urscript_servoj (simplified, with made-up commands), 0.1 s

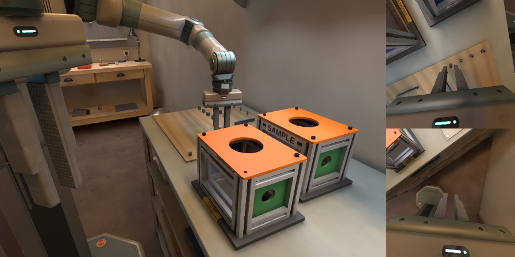R joints 75 57 -69 130 -91 102 -109, 466 -280 273, 0 0 -100, 0 -100 0, 20. L joints 68 55 -93 110 -109 75 -7, 526 312 63, 0 0 -100, -91 -42 0, 22. Torso joints 865. Base. Camera 671 -416 422, -30 86 -41, 95 32 -3
right: servoj([1.3127, 0.9918, -1.2033, 2.2626, -1.5883, 1.7744, -1.9000])
right: rq_move(216)
left: servoj([1.1954, 0.9537, -1.6206, 1.9199, -1.9097, 1.3156, -0.1173])
left: rq_move(210)
set_torso([0.865])
set_base([0.000, 0.000, 0.0000])

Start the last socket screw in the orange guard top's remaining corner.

left: servoj([1.1693, 0.9443, -1.6273, 1.8940, -1.9301, 1.2904, -0.1253])
set_base([0.000, 0.000, -0.0003])
